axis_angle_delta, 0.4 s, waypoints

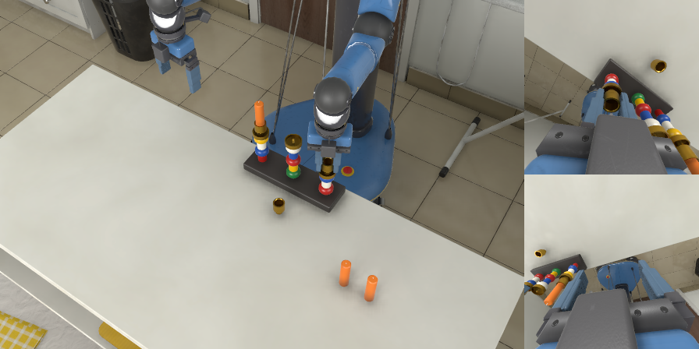R 638 2 261, 0 0 -100, 0 -100 0, 94. L 537 372 128, 0 0 -100, 56 -83 0, 29. Camera 1276 888 1217, -44 -44 -78, -67 74 -4

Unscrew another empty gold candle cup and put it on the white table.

right position: 0.0 0.0 -0.1
left position: 0.0 0.0 0.0; rotation: 0.00 0.00 1.00 36.3; gripper: 2.5
